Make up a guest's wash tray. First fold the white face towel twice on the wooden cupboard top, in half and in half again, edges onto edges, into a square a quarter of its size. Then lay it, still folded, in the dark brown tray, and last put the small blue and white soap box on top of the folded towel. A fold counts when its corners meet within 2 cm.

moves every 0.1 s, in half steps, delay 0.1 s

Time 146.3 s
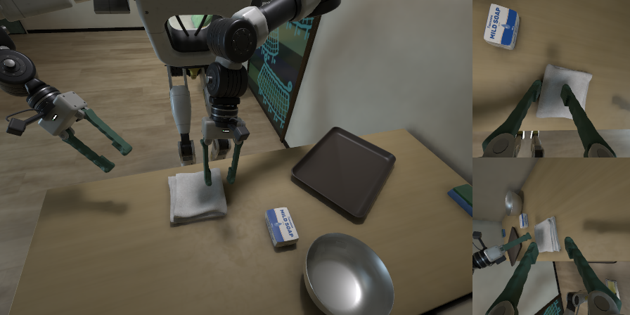C548 R435607342570566472429568483060e323552411 L496624341497592461404487477045e551528417

R554520489498498532500 L558460523
R554522487497498535480 L567464531
R554522487497498535500 L574474535499500502500
R553522486497498535496 L578486537e584480537
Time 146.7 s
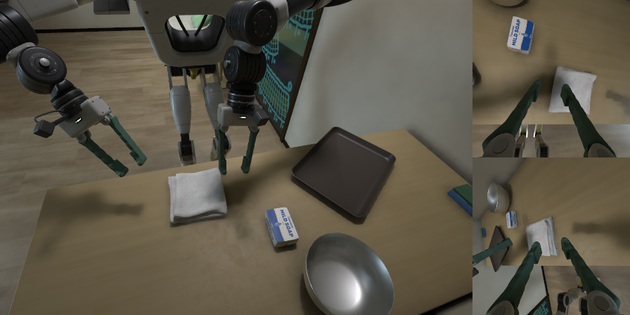C548 R445612340555579472416551481040e338553396 L508616346497592461404487477045e564522421

R554522487497498535500e619470433 L582490536
R554522487497498535500e625452439 L582492536
R551526490497498535500e629440450 L580496538
R549524489497498535500e630434463 L571490532
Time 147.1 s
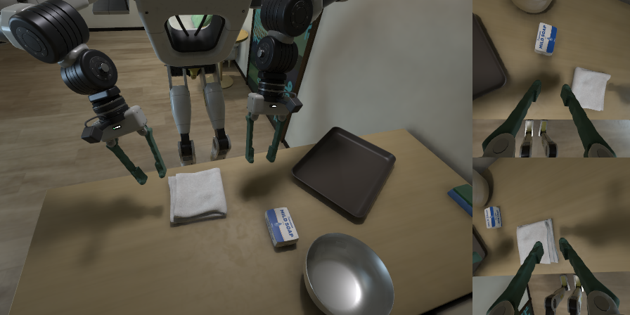C548 R457617337533590472406528479036e363547381 L526614355496592460404486477045e582519429

R540532496497498531500e621446476 L554496526
R532540500498500523500e597460488 L538498517
R523542502498500516500e579474495 L518498509
R516536502499500513500e561486498
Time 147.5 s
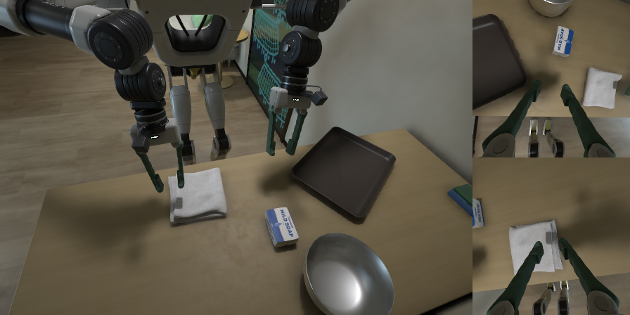C548 R467624335513595471403506477036e388535375 L539612360496592460404486477045e594518437

R509522504499500508500e539492500
R504506501
L500500500
hold
